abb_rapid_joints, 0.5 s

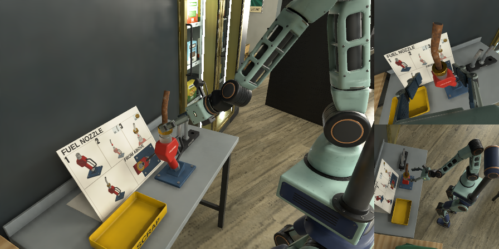R joints -26 10 18 139 53 -31 146, 475 267 315, 79 21 -58, 26 -97 0, 95. Torso joints 380. Camera -152 719 720, 68 -56 -47, -64 -77 0
MoveAbsJ [-26.1,9.6,17.6,138.7,53.2,-31.5,145.9], vmax, fine, tool0;
g_MoveTo 94.6;
Set_torso [379.8];

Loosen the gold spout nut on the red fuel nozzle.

MoveAbsJ [-23.6,17.4,16.9,134.9,45.3,-33.6,150.3], vmax, fine, tool0;
g_MoveTo 65.9;
